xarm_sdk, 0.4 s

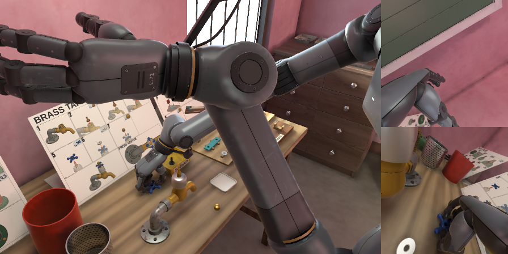R 660 -151 1, 0 0 -100, 78 62 0, 10, tips 17 27 108, 25 61 109, 6 44 75, -13 40 67. L 621 245 624, 93 -33 17, -33 -94 -2, 96, tips 17 13 122, 29 -106 123, 6 -107 125, -18 -107 121. Base. Camera 408 544 721, 14 -82 -55, -98 -17 0
right.set_servo_cartesian([660.2, -151.5, 0.7, 179.9, -0.1, 128.5])
right.set_gripper_position(84)
right.move_thumb(17.4, 26.5, 107.6)
right.move_index(25.3, 61.3, 108.9)
right.move_middle(5.6, 43.9, 74.7)
right.move_ring(-13.1, 40.2, 66.6)
left.set_servo_cartesian([621.2, 245.2, 624.5, -6.1, -80.1, 166.6])
left.set_gripper_position(850)
left.move_thumb(16.9, 12.6, 122.0)
left.move_index(29.1, -106.0, 123.5)
left.move_middle(5.6, -106.9, 124.6)
left.move_ring(-18.0, -107.0, 121.0)
base.move(0.0, 0.0, 0.0)

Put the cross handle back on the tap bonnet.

right.set_servo_cartesian([659.6, -151.6, 22.7, 178.2, 0.6, 127.3])
right.set_gripper_position(0)
right.move_thumb(17.6, 33.8, 105.2)
right.move_index(24.3, 53.5, 105.9)
right.move_middle(5.6, 43.9, 69.5)
right.move_ring(-13.2, 40.2, 61.4)
left.set_servo_cartesian([621.3, 245.2, 624.5, -5.9, -80.0, 166.4])
base.move(0.0, -0.1, 0.0)
